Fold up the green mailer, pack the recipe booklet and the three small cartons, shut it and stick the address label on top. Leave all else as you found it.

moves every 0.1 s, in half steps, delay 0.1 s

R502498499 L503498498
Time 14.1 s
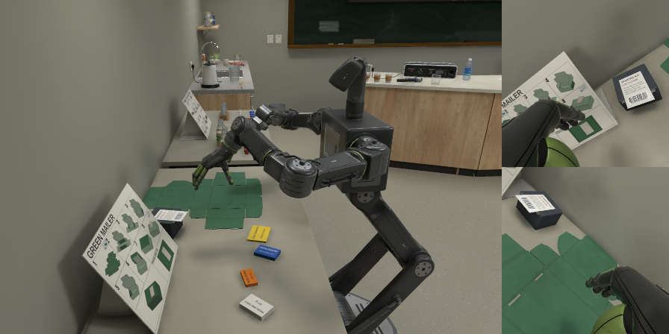C522 R488654650500600500401500487096t515488623i521606624m504606625r487607622l472604602e547629717 L465639554500600500599500513096t515512623i521394624m504394625r487393622l472396602e530608492

R502504499 L503504498
R503518498e500520500 L502518499e500520500
R503532498e499536498 L502532499e500536500
R503540498e500542500 L503540498e500542500
R502534499e500538500 L502536499e500538500
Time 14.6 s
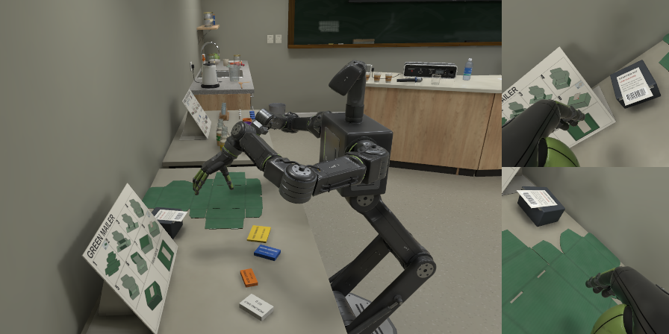C522 R488659650500600500401500487096t515488623i521606624m504606625r487607622l472604602e548633717 L465644554500600500599500513096t515512623i521394624m504394625r487393622l472396602e530612492

R502524499e496536498 L502526499e498532501
R502510499e496522498 L502510499
Re497504499
hold
R503498498
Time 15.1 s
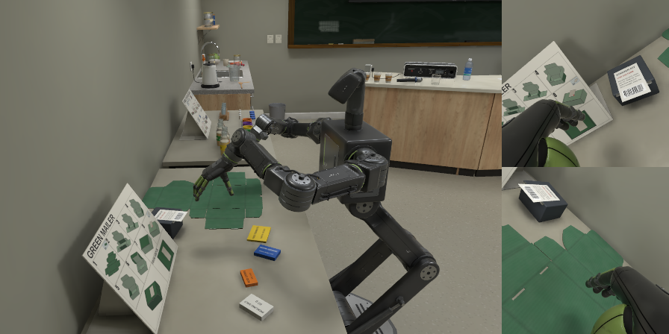C522 R488664650500600500401500487096t515488623i521606624m504606625r487607622l472604602e547640717 L465649554500600500599500513096t515512623i521394624m504394625r487393622l472396602e530618493

hold
B500499500
R502498499 L503498498 B497494499
B492486497
B486476495
L505494508 B481467493
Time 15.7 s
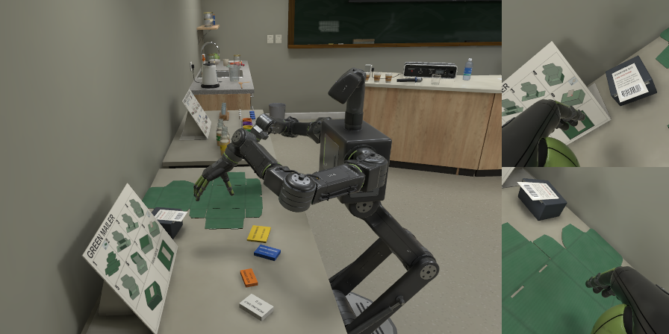C522 R489664653501600501401501487096t515488623i521606624m504606625r487607622l472604602e549640721 L466650556500600500599500513096t515512623i521394624m504394625r487393622l472396602e531618496

B476460491
B472454489
B470449489
B468446488
B467444488
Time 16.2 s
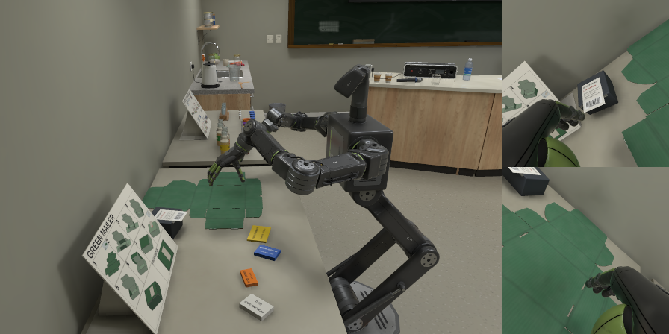C522 R502664682500600500400500491096t515488623i521606624m504606625r487607622l472604602e564640747 L476649586500600500600500509096t515512623i521394624m504394625r487393622l472396602e538618523

B467444488
B468446488
B470450488
B474455490
B477460492
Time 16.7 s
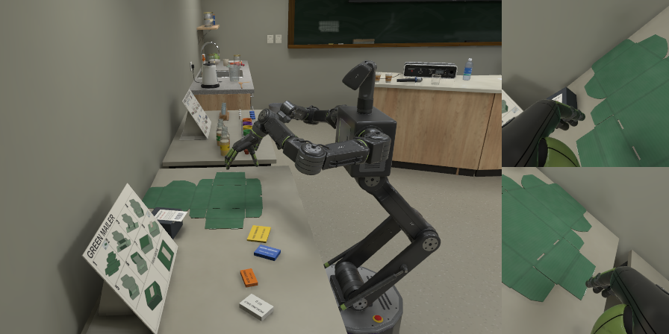C522 R521664719500600500400500496096t515488623i521606624m504606625r487607622l472604602e586640780 L490649625500600500600500504096t515512623i521394624m504394625r487393622l472396602e549618558

B481468493
B487477495
B492486497
hold
hold
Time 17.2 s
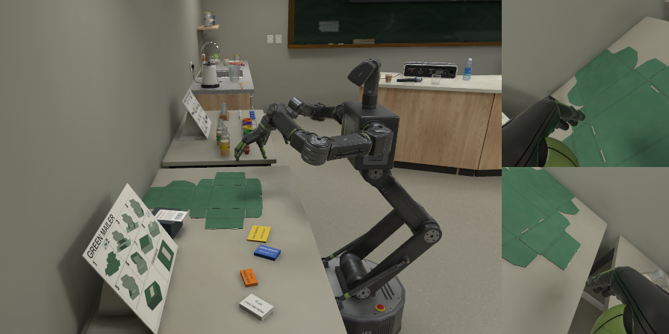C522 R531664738500600500400500498096t515488623i521606624m504606625r487607622l472604602e596640797 L498649644500600500600500502096t515512623i521394624m504394625r487393622l472396602e555619575

hold
hold
hold
hold
hold
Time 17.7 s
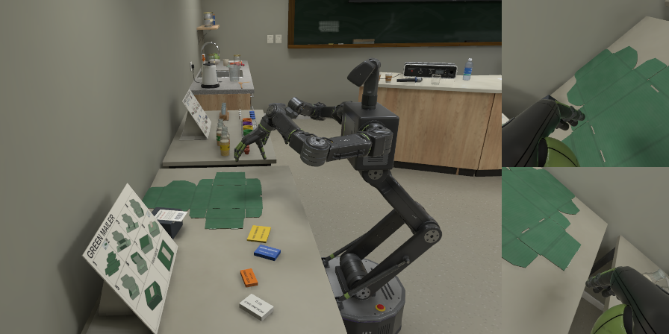C522 R531664737500600500400500498096t515488623i521606624m504606625r487607622l472604602e597640797 L498649643500600500600500502096t515512623i521394624m504394625r487393622l472396602e555618576

hold
hold
L502498499
L505500504503502498500
L508504512508504495500
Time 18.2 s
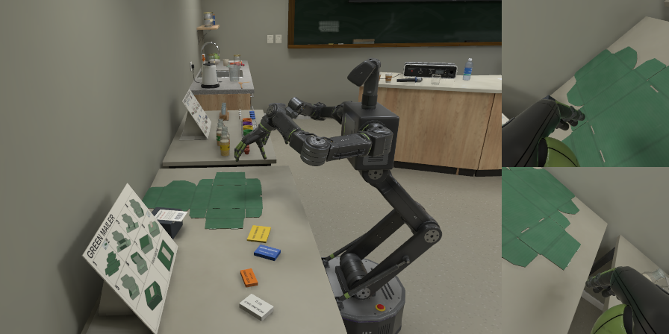C522 R531664737500600500400500498096t515488623i521606624m504606625r487607622l472604602e597640797 L498649643500600500600500502096t515512623i521394624m504394625r487393622l472396602e555618576

L510510520515504493500
L511514528520506490500e500508500
L516514535525508486500
L519512545530508483500
L522510552536508482500e498522504
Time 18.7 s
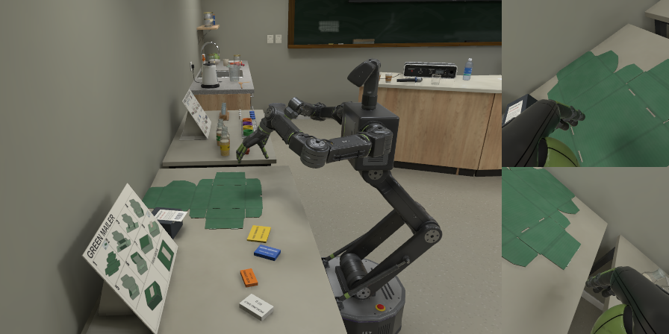C522 R531664737500600500400500498096t515488623i521606624m504606625r487607622l472604602e597640797 L501652651509599514600491496096t515512623i521394624m504394625r487393622l472396602e555621576

L524504559542508477500e500520500
L526496562550506475500e502526499
L527488564555504474500e503534498
L521472562560500471500e503534501
L515462560565498468500e502538503
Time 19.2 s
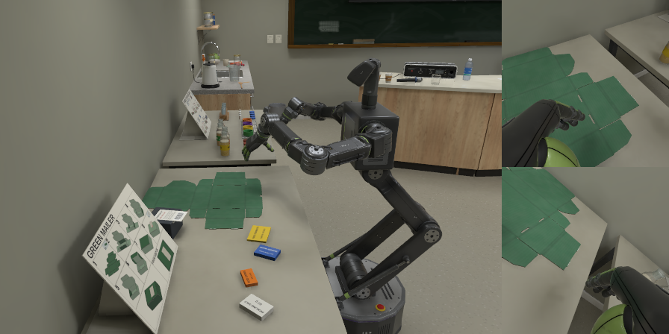C522 R531664737500600500400500498096t515488623i521606624m504606625r487607622l472604602e597640797 L508652669532580551595473482096t515512623i521394624m504394625r487393622l472396602e555628576

L506448553571492466500e504540502
L494434539576486463500e507542500
L478424521578482459500e508544502
L459420503579476456500e510544501
L439422480579470453500e511544502
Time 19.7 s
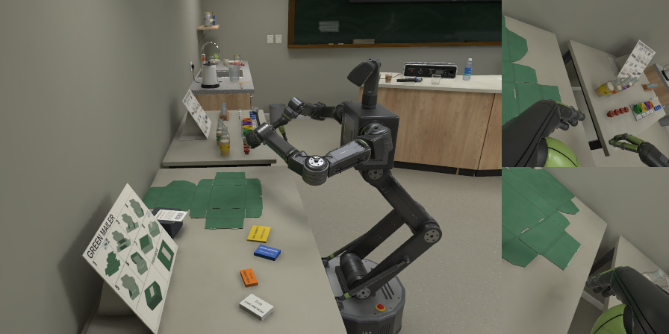C522 R531664737500600500400500498096t515488623i521606624m504606625r487607622l472604602e597640797 L508634684543516589585458466096t515512623i521394624m504394625r487393622l472396602e557639576

L419430455579466449500e513542501
L405442430578462445500e513540501
L395460408576460441500e513536501
L391478390574458438500e514534503
L391500375573460436500e512532504
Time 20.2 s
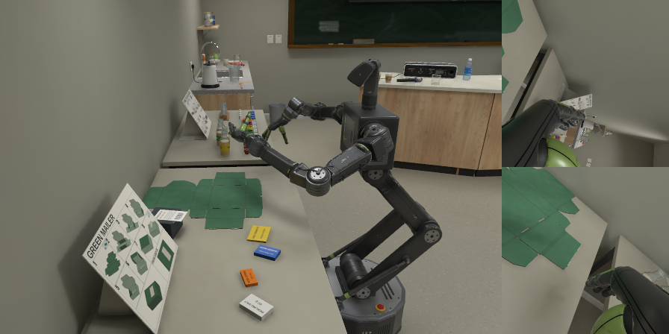C522 R531664737500600500400500498096t515488623i521606624m504606625r487607622l472604602e597640797 L482614669500438578572446457096t515512623i521394624m504394625r487393622l472396602e560649576

L398520368573462436500e509526503
L408538364572464434500
L420552368572468434500
L433562374573470436500e506510501
L449570385571474437500e503508501
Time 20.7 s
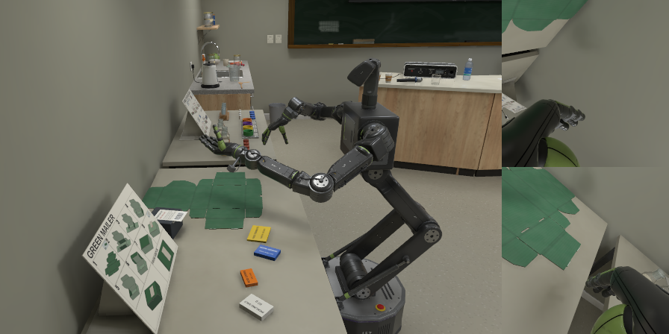C522 R531664737500600500400500498096t515488623i521606624m504606625r487607622l472604602e597640797 L451622632434426516552440439096t515512623i521394624m504394625r487393622l472396602e563655576

L465576401569478441500e503504501
L477576417568480444500e501502502
L490576433568484447500e500502500
L498576449565488449500e500502500
L507568462562490453500
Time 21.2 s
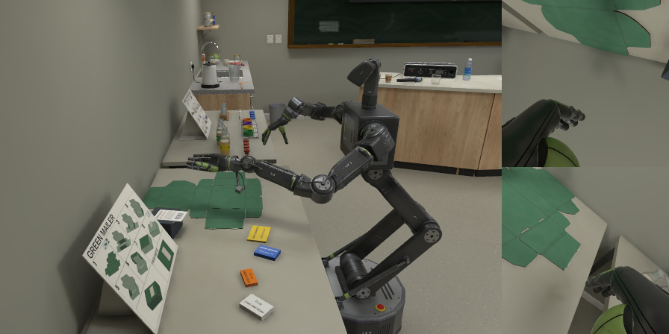C522 R531664737500600500400500498096t515488623i521606624m504606625r487607622l472604602e597640797 L440645604407481467538463415096t515512623i521394624m504394625r487393622l472396602e564657576

L515562479562492455500
L518554488557494459500
L521544499552496462500
L523536506548498464500
L524528511546500468500
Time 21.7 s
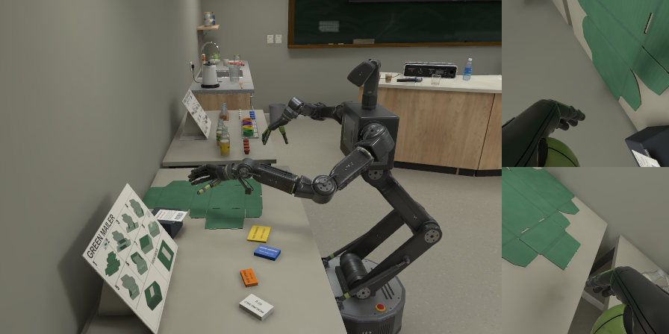C522 R531664737500600500400500498096t515488623i521606624m504606625r487607622l472604602e597640797 L444665599415541467535498406096t515512623i521394624m504394625r487393622l472396602e564656575

L525520513542502473500
L523512514535502477500
L520508513530502480500
L518504512527502483500
L515502509522502486500
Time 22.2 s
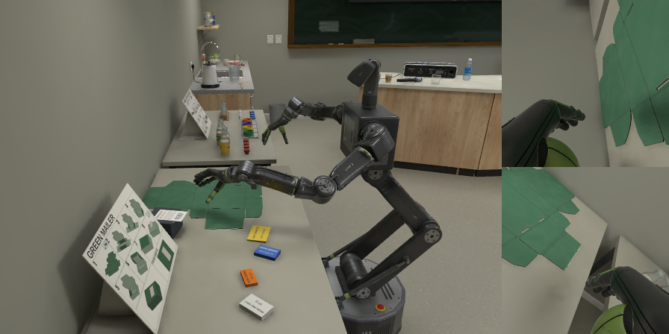C522 R531664737500600500400500498096t515488623i521606624m504606625r487607622l472604602e597640797 L451672604429570489536523410096t515512623i521394624m504394625r487393622l472396602e564657576

L513500509517502489500e499494498
L509498506512502492500
L506496501
hold
hold
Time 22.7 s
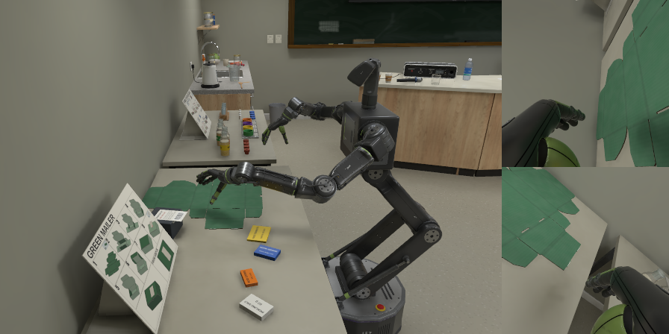C522 R531664737500600500400500498096t515488623i521606624m504606625r487607622l472604602e597640797 L453672606436577500537532413096t515512623i521394624m504394625r487393622l472396602e564656575

hold
hold
hold
L504494500
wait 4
R502498496497500499500 L502498499503500501500
R499498487490502499500
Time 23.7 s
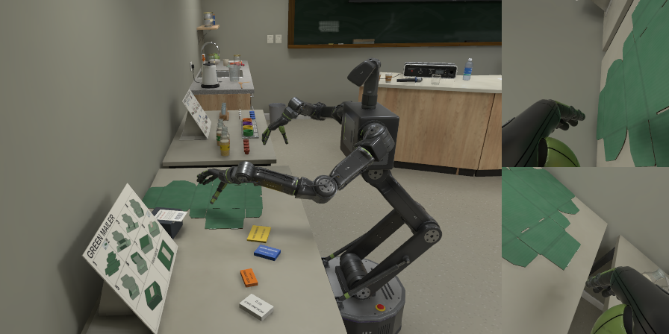C522 R531664737500600500400500498096t515488623i521606624m504606625r487607622l472604602e597640797 L454672606436577500537532413096t515512623i521394624m504394625r487393622l472396602e564656575

R495500474481504496500 L502498499500500500500
R492500462470508493500e492508495
R489498450460510490500e490506495
R487492439451512487500e486510493
R483484430441518483500e485518491
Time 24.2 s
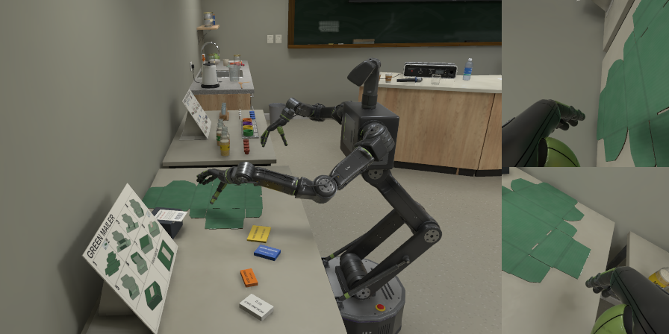C522 R529664728505597477400505503096t515488623i521606624m504606625r487607622l472604602e595641796 L454672606436577501537532413096t515512623i521394624m504394625r487393622l472396602e564656575

R479476423431522478500e482518488
R475464421422526472500e481518486
R467450424415530464500e480522484
R459436429408532457500e478522481
R449426440403534449500e477524479
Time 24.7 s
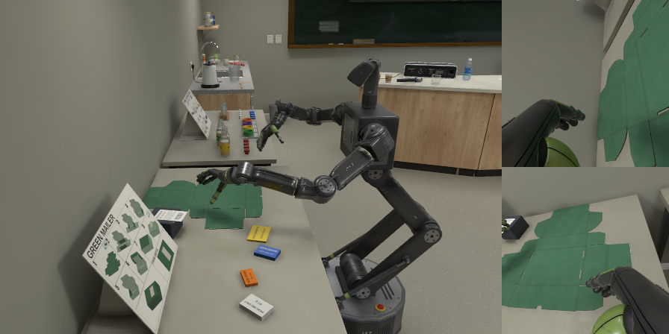C522 R521655705511558419407534511096t515488623i521606624m504606625r487607622l472604602e590646792 L454672606436577501537532413096t515512623i521394624m504394625r487393622l472396602e564656575

R436420456397538440500e475524476
R421418477393538434500e474526474
R406420501388538427500e473524472
R395432525387536421500e473524470
R388448544383534418500e474524467 L503496501
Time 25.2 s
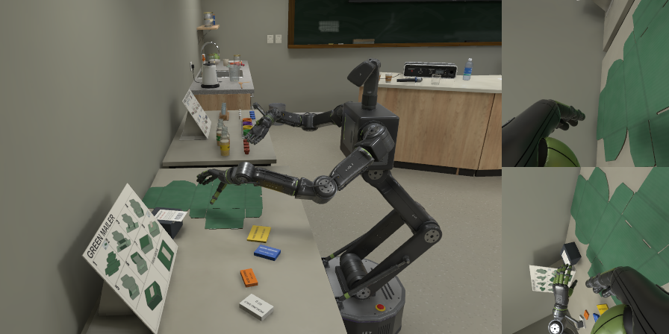C522 R500630695483462409442578478096t515488623i521606624m504606625r487607622l472604602e582653786 L454672606436577501537532413096t515512623i521394624m504394625r487393622l472396602e564657575

R385468558377530417500e469522463
R390486566376526418500e469520463
R399502565374524419500
R413518556373520425500
R426534543376518430500e466510455
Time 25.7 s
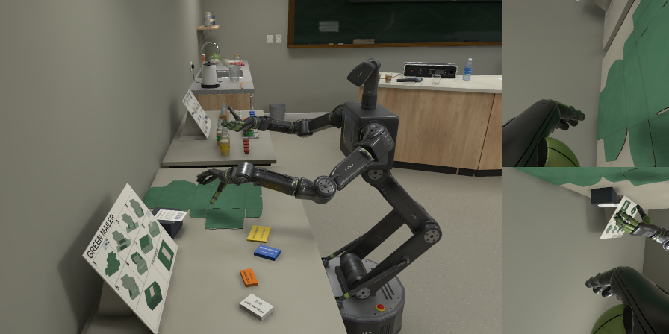C522 R467622715421439495478535409096t515488623i521606624m504606625r487607622l472604602e574658776 L454672606436577501537532413096t515512623i521394624m504394625r487393622l472396602e564657575

R439552527382516431500e467502460
R452564514387518435500e467500460
R467576500394518440500e468500458
R480576487404520443500e472498461
R492576477415520446500e475498461
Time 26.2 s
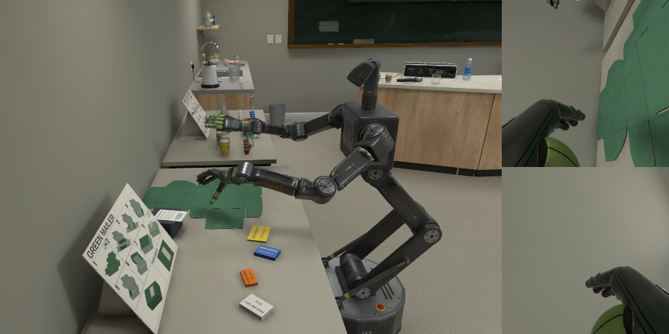C522 R450641724410521538457449425096t515488623i521606624m504606625r487607622l472604602e565660765 L454672606436577501537532413096t515512623i521394624m504394625r487393622l472396602e564657575

R502574470424520449500e477498465
R510564467435520454500e479496468
R516556466444520458500e482494471
R520546468453518464500e486496475
R519536471464516471500e489496479
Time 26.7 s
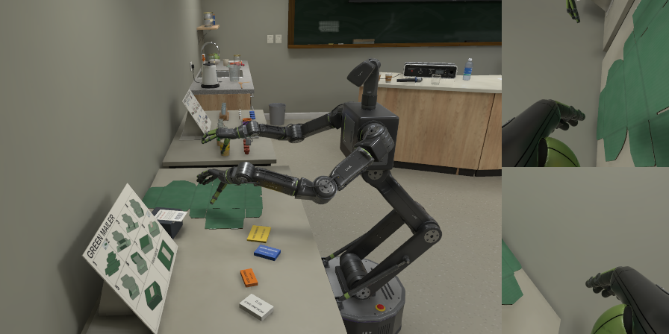C522 R451664715440578516420443480096t515488623i521606624m504606625r487607622l472604602e559659756 L454672606436577501537532413096t515512623i521394624m504394625r487393622l472396602e564657575

R516528477475512476500e488494482
R512518482482508483500e491496487
R508508490489506490500e495496492
R505500497e497498495
hold
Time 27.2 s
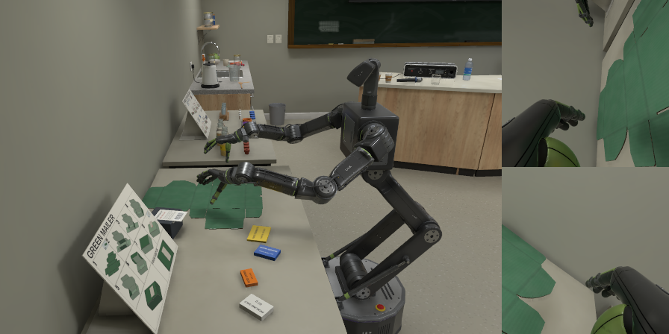C522 R455672708458591501409458501096t515488623i521606624m504606625r487607622l472604602e557658753 L454672606436577501537532413096t515512623i521394624m504394625r487393622l472396602e564657575

R503498501
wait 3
R503496501
R504494502
hold
hold
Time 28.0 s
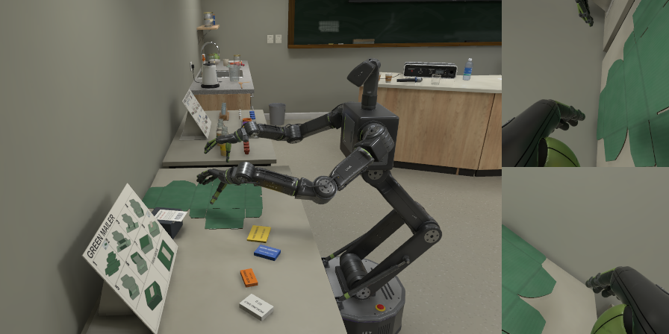C522 R455671708458591501409458501096t515488623i521606624m504606625r487607622l472604602e557658753 L454672606436577501537532413096t515512623i521394624m504394625r487393622l472396602e564657575

hold
R497514502t500509501i500491501m500491500r500491500l500493504 L497512499t500491501i500509501m500509500r500510500l500507504
R489532502t500511501i500488501m500488500r500488500l500491505 L490530499t500489501i500512501m500512500r500512500l500509505
R481552503t500513501i500486501m500488500r500488500l501491504 L480552499t500487501i500514501m500512500r500512500l501509504
R474564505t500512500i500489500m500488500r500488500l501490504 L475564497t500488500i500511500m500512500r500512500l501510504
R479558504t500512500i500489500m500488500r500488500l500492503 L478556500t500488500i500511500m500512500r500512500l500508503
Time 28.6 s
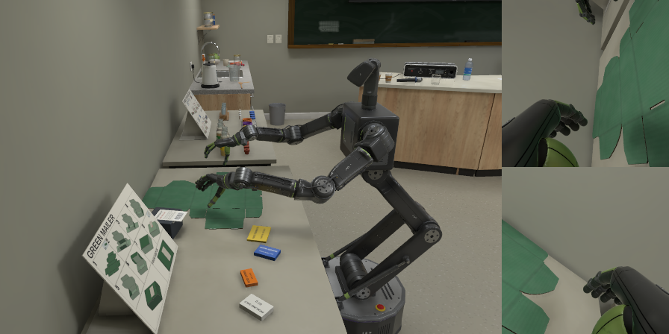C522 R453678709458591501409458501080t515499624i521593626m504595625r488595622l472596607e557660751 L451679606436577501537532413080t515501624i521407626m504405625r488405622l472404607e563658578

R488538503t500512500i500490500m500488500r500488500l500483502 L487536501t500488500i500510500m500512500r500512500l500517502
R497516502t500512500i500489500m500488500r500488500l500487500 L496516500t500488500i500511500m500512500r500512500l500512500
Rt500511500i500488500m500488500r500488500l500491499 L503502501t500489500i500512500m500512500r500512500l500509499
Rt500509500i500488500m500488500r500488500l500491499 Lt500491500i500512500m500512500r500512500l500509499
Rt500509500i500487500m500488500r500488500l500488500 Lt500491500i500513500m500512500r500512500l500512500
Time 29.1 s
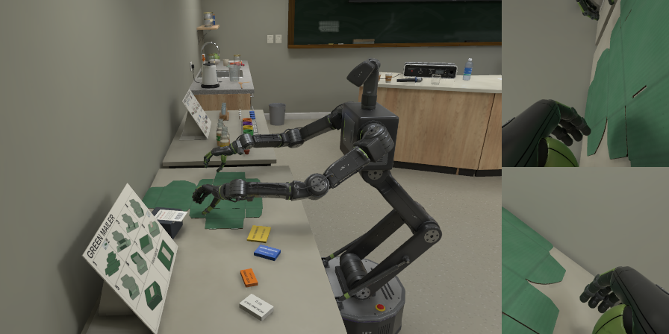C522 R449688709458591501409458501044t515517624i521576626m504576625r488576622l473577609e558662748 L447689606436577501537532413044t515483624i521424626m504424625r488424622l473423609e559658584

Rt500510500i500488500m500488500r500488500l500488500 Lt500490500i500512500m500512500r500512500l500512500
Rt500510500i500493500m500495500r500495500l500495500 Lt500490500i500507500m500505500r500505500l500505500
Rt500504500i500496500m500495500r500496500l500497500 Lt500496500i500504500m500505500r500504500l500504500
Rt500504500 Lt500496500
R500506500t500502499i500498499m500498499 L503498501502498499500t500498499i500502499m500502499
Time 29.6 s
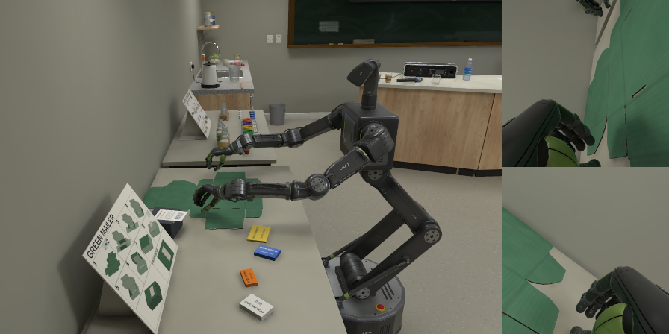C522 R449688709458591501409458501017t515530625i521561626m504563626r488563622l472564609e558662748 L447689605436577501537532413017t515470625i521439626m504437626r488437622l472436609e560658584

R492524498t500508498i500496498m500498499 L501504502507492496500t500492498i500504498m500502499
R487536499t500502500i500501500m499500500 L499512503511486491500t500498500i500499500m499500500
R488538500i500502501m500500501 L497518502515480486500i500498501m500500501
R494534499i500502501 L495522503515478486500i500498501
R501524502 L498522504514480489500
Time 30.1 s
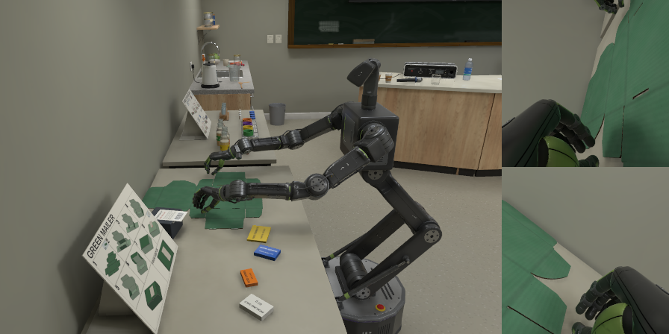C522 R446695709458591501409458501011t515534624i521560625m504560625r488561622l472563609e557664744 L446692606441581501548536420011t515466624i521440625m504440625r488439622l472437609e559658586

R505512508498498501500 L502522503509484492500
R507506522 L504522502504492495500
R508504535500496500500 L503518505
R510502546502496499500t498497501 L505510508
R512502545502496499500t498496501e509492537 L513508516500498500500
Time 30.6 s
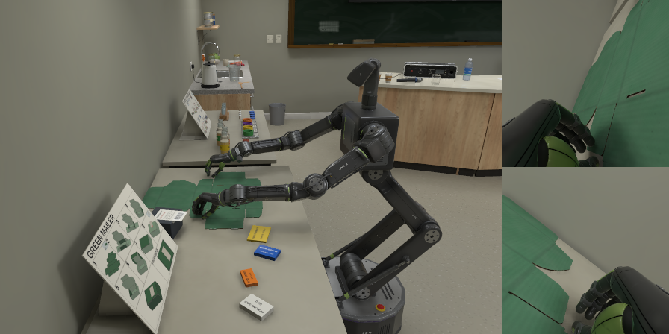C522 R447698712457590500410457499009t516536624i521560626m504560626r488561622l472563609e559665746 L446698606447585500560537429011t515466624i521440626m504440626r488439622l472437609e559659588

R510502534500496500500t498495501 L519506526
R505502523 L524504534500498500500
R503502512t498494501 L527504538500496500500t504503501
Rt498493501 L524504537500496500500t505503501e519518485
L521504532t506504501
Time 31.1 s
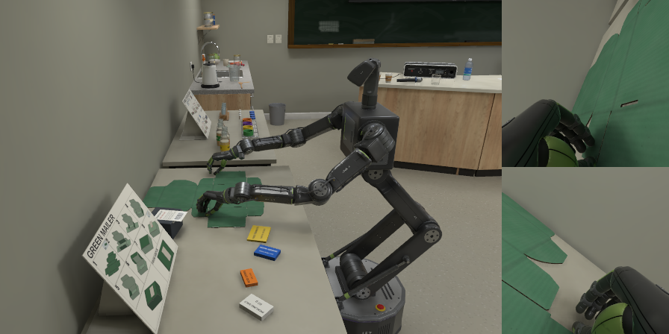C522 R449698720457590499410457497009t516536624i521560626m504560626r488561622l472563609e561664753 L450699613447585499561538430010t512465624i521440626m504440626r488439622l472437609e564665585

Rt497493502 L517504522502498499500t507504501
Rt497493502 L510504512
Rt497493502 Lt507503501
hold
Rt498492501 Lt507504502
B497500500
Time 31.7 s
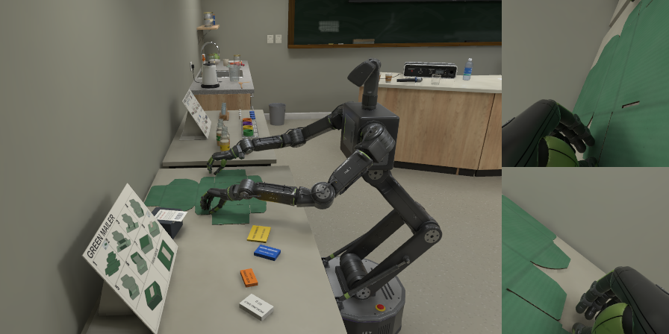C522 R448698720457590498410457497011t515535624i521560626m504560626r488561622l472563609e561664753 L453698617446584498562538432011t514466624i521440626m504440626r488439622l472437609e566667583

B486499501
Lt508504501 B471499501
Rt499489502 B458498502
Lt508508502 B449498503
Rt500489503 Lt506509502 B445497504
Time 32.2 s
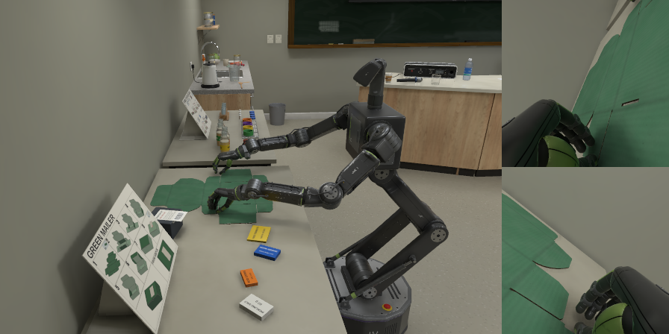C522 R459698720457590499410457497010t513536623i521560626m504560626r488561622l472563609e572664754 L464698617446584498563538432008t516463624i521440626m504440626r488439622l472437609e578667583

Rt501491502 B448497503
Rt501493502 Lt502509501 B456498502
R496510500501500497500t501495501 B469499502
Rt501495501 Lt501507501 B484499501
Rt501495501 Lt500506501
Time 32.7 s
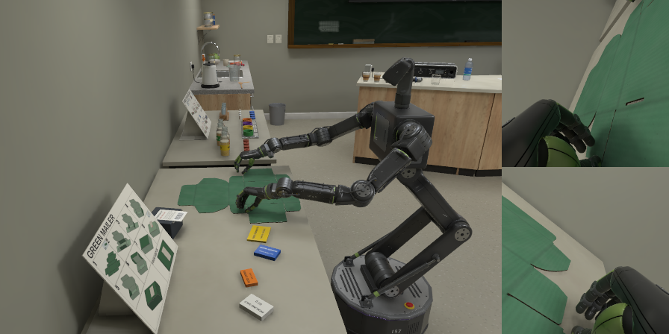C522 R486697720457590498410457496014t514531625i521560626m504560626r488561622l472563609e596664755 L492698618446584498563539433013t518468624i521440626m504440626r488439622l472437609e604667585

Rt501496501 Lt500505501
R498510501 Lt499504501
Rt501498500
Lt499503501
Rt500498500
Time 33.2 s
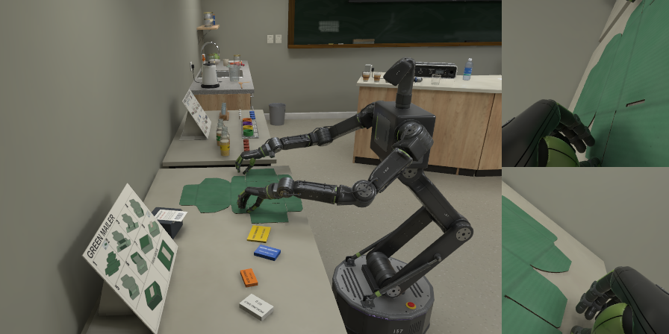C522 R486697720458591498410458495014t515531625i521560626m504560626r488561622l472563609e597664755 L492698618447585498563538433013t517468624i521440626m504440626r488439622l472437609e604667585

hold
Lt499504501
Rt500498501
R500498500500500500500 L500498500500500500500t499504501
R504498500t500499501 L504498500
R513500501t500499500 L512500500
R525500503 L526500500t500502501
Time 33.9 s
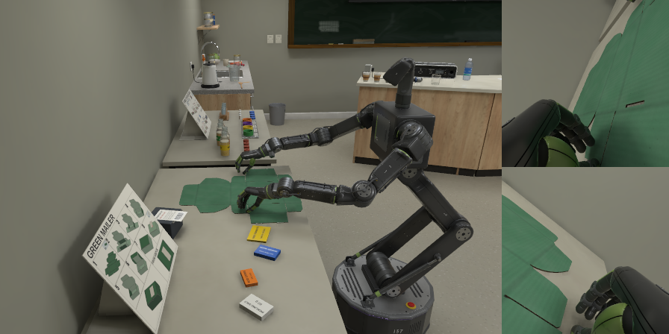C522 R486697720458591498409458495013t515532625i521560626m504560626r488561622l472563609e597664755 L492698618447585498564538433014t515469625i521440626m504440626r488439622l472437609e605667585

R538498504 L537500502
R548498505 L548500505
R557500504 L556502506t502501500
R562500503 L561502506t503501500
R563500505 L564504506
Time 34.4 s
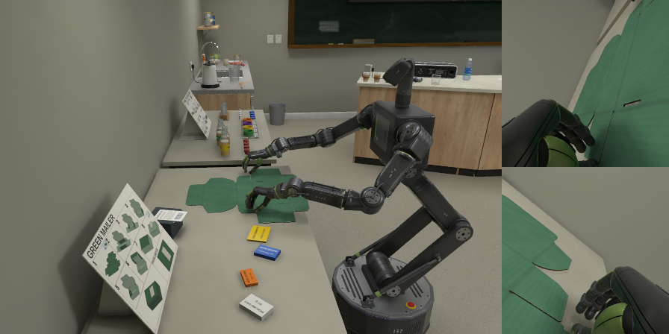C522 R496698721458591498410457496012t515534624i521560626m504560626r488561622l472563609e605668763 L502698618446584498563538433013t513468625i521440626m504440626r488439622l472437609e613671579

R561500506 L564504506t503501500
R561502506e534506535 L564504506t503502500
R555502505t500497501e531502530 L558504505
R547502503e527504523 L548502505t503503501
R535502503 L535502503t504503501
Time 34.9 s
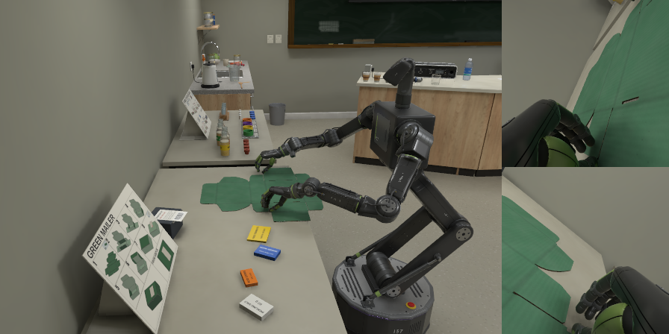C522 R513698722457590498410457496011t515534624i521560626m504560626r488561622l472563609e615671772 L518698620446584498563539433011t514466624i521440626m504440626r488439622l472437609e626677572

R523502502 L525504503
R513502501 L514504500
L507504500t503504501
Rt499495501
hold
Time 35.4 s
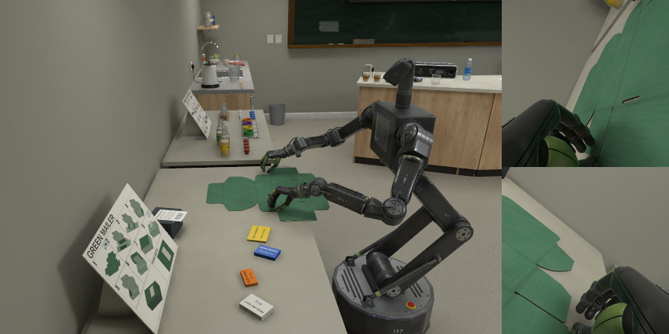C522 R518698722458591498410458496010t515535624i521560626m504560626r488561622l472563609e619671775 L523698620446584498563539433010t515465624i521440626m504440626r488439622l472437609e630678570

Lt503505502
R503502501t499494501 L507504500t503506502
R507502500 L512504500
R512502500 L514504500
R513502501t500493501 L513504501t504507502
R508502502 L510504501
Rt500494501 Lt504507501
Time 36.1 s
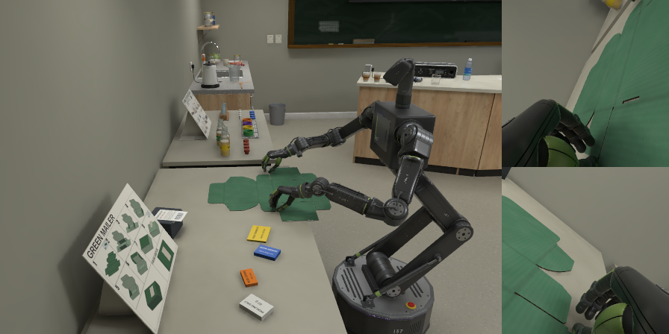C522 R520698722458591498410457496011t515534624i521560626m504560626r488561622l472563609e620672776 L525698620446584498563539433011t515465624i521440626m504440626r488439622l472437609e631678569

R503502501
Lt503508501
Rt499493501i500501500m500501500r500501500l500501500 Li500499500m500499500l500499500
R500492500t499479501i500513500m500513500r500513500l500511500 L506496501t503522501i500487500m500487500r500488500l500487500
R498478501t500465499i500521500m500520500r500520500l499520501 L506482501499502498500t503537499i500476500m500480500r500480500l499480501
R494462506496504498500t500465497i500521500l499519500 L513468509497504502500t503552494i500469500m500468499r500472501l500470497
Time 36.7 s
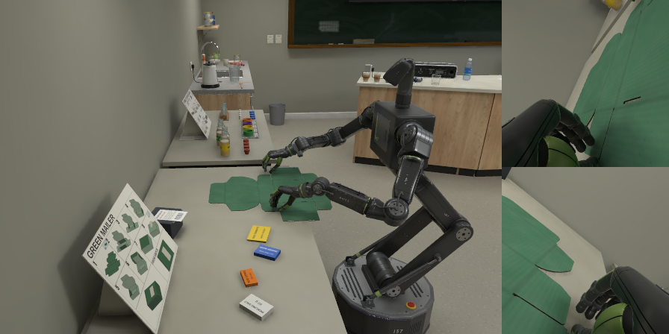C522 R521697722458591498409458496019t515529625i521563626m504563626r487564622l472566609e620671776 L526698620446584498563538433017t516469624i521437626m504437626r487437622l472434609e632678569

R490450507491506494500t500474496m500513500r500512500l501512499 L527462523492508505500t503551488i500469499m500465499r500465500l498473495
R487456506485508491500t500497499l501506499 L545468540485514510500t500539485r500475500l501481493
R485474507479512485500t500510502 L560484556481520515500t499506499r500485498l501489495
R483488506475516483500t500514502m500501499 L567494566479522516500t497486507i500495499
R483490506472516482500 L571498569479522516500t497483508m500499500
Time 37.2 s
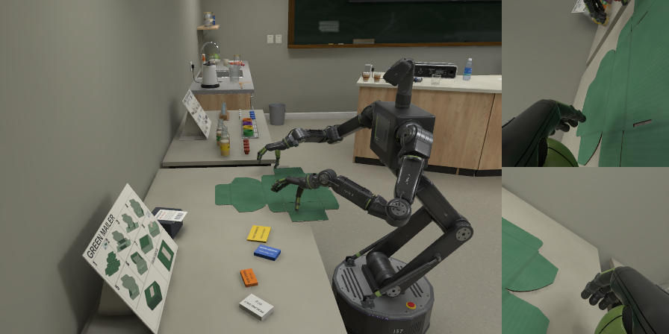C522 R518688724465593490406465506069t515500623i521584626m504584626r487584622l472587609e616668776 L535691628440580495553535423096t518530615i521397625m504395625r487395622l472398603e634678567

R484494505472516482500t500505500e485492491 L572502568478524517500t498488505
R484492508472516482500 L572502568478524517500
R484494508472516482500 L571500566478524517500
R483494506472516482500 L571502566476524515500
R484496505472516482500 L571502566478522517500
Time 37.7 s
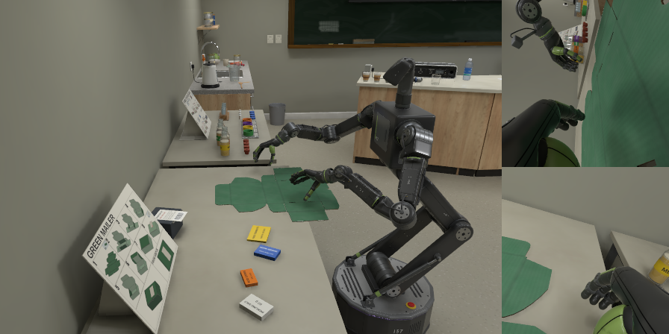C522 R513687725477592469405486528060t515509624i521584626m504584625r487584622l472587609e611666772 L554691647427568494529524407096t516513623i521394624m504394625r487393621l472396602e640682569

R485494507473516484500 L571500566479522516500
R485494507473516484500 L565508560480522513500
R485494507472516482500 L556520550482518512500
R485494507472516482500 L538532533489512509500
R484494505474516481500 L518540517494506506500
